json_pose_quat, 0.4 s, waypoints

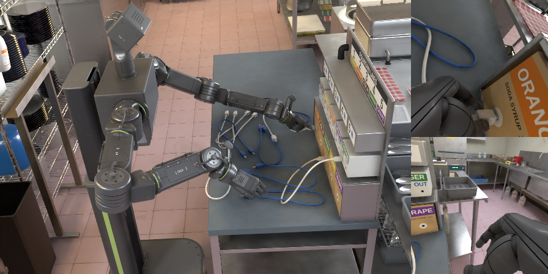R 468 -335 212, 37 44 -82, 77 -64 0, 18, tips 12 18 105, 13 60 105, 6 37 62, -8 34 55, -18 33 50. L 723 238 50, 84 -29 -45, -1 -85 53, 2, tips 10 -31 103, 13 -53 106, 5 -38 52, -8 -36 47, -19 -35 43. Base. Camera 411 -1484 1178, -6 83 -55, 100 2 -9
{"right": {"position": [0.468, -0.335, 0.212], "rotation": [0.129, -0.864, -0.404, -0.273], "gripper": 0.018, "thumb": [0.012, 0.018, 0.105], "index": [0.013, 0.060, 0.105], "middle": [0.006, 0.037, 0.062], "ring": [-0.008, 0.034, 0.055], "little": [-0.018, 0.033, 0.050]}, "left": {"position": [0.723, 0.238, 0.050], "rotation": [0.242, 0.842, 0.130, 0.464], "gripper": 0.002, "thumb": [0.010, -0.031, 0.103], "index": [0.013, -0.053, 0.106], "middle": [0.005, -0.038, 0.052], "ring": [-0.008, -0.036, 0.047], "little": [-0.019, -0.035, 0.043]}, "base": [0.000, 0.000, 0.000]}

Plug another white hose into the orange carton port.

{"right": {"position": [0.469, -0.335, 0.211], "rotation": [0.129, -0.864, -0.404, -0.272], "gripper": 0.017, "thumb": [0.013, 0.018, 0.105]}, "left": {"position": [0.727, 0.239, 0.052], "rotation": [0.242, 0.842, 0.130, 0.465], "gripper": 0.000, "thumb": [0.018, -0.068, 0.080], "index": [0.023, -0.011, 0.078], "little": [-0.018, -0.035, 0.043]}}
